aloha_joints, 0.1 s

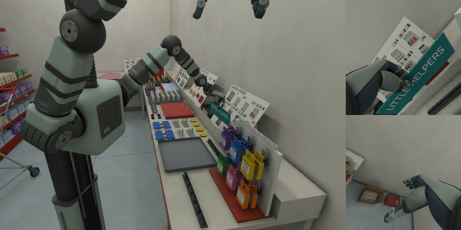R joints 154 -2 -1 24 29 -93 -27, 526 -211 1554, 0 0 -100, 100 0 0, 81, tips 13 -10 103, 18 89 104, 3 89 105, -11 90 102. L joints 138 15 -51 100 -32 7 -1, 495 539 1119, 12 6 -99, -89 -44 -13, 0, tips 13 -32 104, 20 -44 105, 6 -44 105, -8 -36 47. Torso joints 841. Base. Camera 545 -596 1523, -26 89 -38, 96 28 0
[2.417, 0.256, -0.898, 1.740, -0.565, 0.115, -0.026, 0.00, 0.013, -0.032, 0.104, 0.020, -0.044, 0.105, 0.006, -0.044, 0.105, -0.008, -0.036, 0.047, 2.691, -0.044, -0.010, 0.423, 0.512, -1.628, -0.477, 1.00, 0.013, -0.010, 0.103, 0.018, 0.089, 0.104, 0.003, 0.089, 0.105, -0.011, 0.090, 0.102, 0.841, 0.000, 0.000, 0.000]

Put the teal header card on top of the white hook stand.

[2.519, 0.202, -0.943, 1.719, -0.577, -0.018, 0.000, 0.00, 0.014, -0.043, 0.101, 0.019, -0.040, 0.103, 0.005, -0.037, 0.102, -0.008, -0.035, 0.048, 2.690, -0.043, -0.009, 0.423, 0.512, -1.628, -0.477, 1.00, 0.013, -0.010, 0.103, 0.018, 0.089, 0.104, 0.003, 0.089, 0.105, -0.011, 0.090, 0.102, 0.841, 0.000, 0.000, 0.000]
